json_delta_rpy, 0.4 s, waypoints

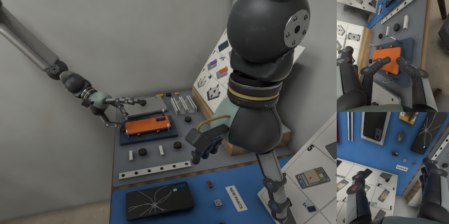R 398 -219 193, 0 0 -100, 0 100 0, 126, tips 0 -75 145, 23 74 147, 0 74 147, -23 74 147. L 377 258 56, 39 -77 -50, -61 19 -77, 11, tips 0 17 147, 23 -90 139, 0 -12 147, -23 -90 138. Base. Camera 188 -349 464, 46 71 -53, 82 -57 -5

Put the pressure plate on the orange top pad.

{"right": {"position": {"x": 0.0, "y": 0.0, "z": -0.1}, "thumb": {"thumb_x": 0.0, "thumb_y": 0.1, "thumb_z": 0.0}, "index": {"index_x": 0.0, "index_y": -0.1, "index_z": 0.0}, "middle": {"middle_x": 0.0, "middle_y": -0.1, "middle_z": 0.0}, "ring": {"ring_x": 0.0, "ring_y": -0.1, "ring_z": 0.0}}, "left": {"position": {"x": -8.7, "y": 4.6, "z": 10.4}, "grip": 0.07, "thumb": {"thumb_x": 0.0, "thumb_y": -1.5, "thumb_z": -1.0}, "index": {"index_x": 0.0, "index_y": -11.6, "index_z": -8.4}, "middle": {"middle_x": 0.0, "middle_y": -0.2, "middle_z": 0.0}, "ring": {"ring_x": 0.0, "ring_y": -10.8, "ring_z": -8.4}}}
